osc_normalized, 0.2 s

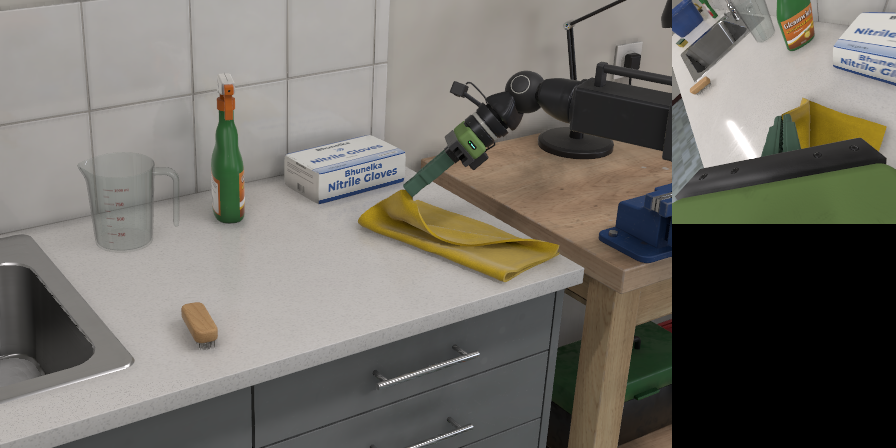R 846 -175 1011, 70 27 -67, 19 -96 -19, 2. Camera 572 1633 1777, 20 -89 -42, -97 -23 2

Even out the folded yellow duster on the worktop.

[-0.029, -0.243, 0.024, -0.045, -0.050, 0.052, 0.96]
